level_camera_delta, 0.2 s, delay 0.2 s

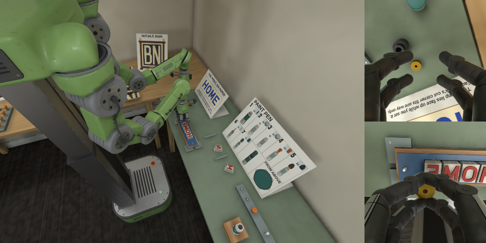R -13 833 694, 0 100 1, 38 1 -93, 0, tips 19 -3 146, 18 3 146, -18 4 146, -18 -2 146. L 1 806 922, -1 100 1, 16 0 99, 32, tips 18 25 147, 18 -24 147, -18 -25 146, -18 25 146. Base. Camera 920, -1 78 63, 100 1 0

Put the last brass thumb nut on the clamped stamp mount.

R543502400499445499501t499505498i500493497m500494497r500507497 L543551470500473499483t500494499i500509498m500508498r500492498 B500500500
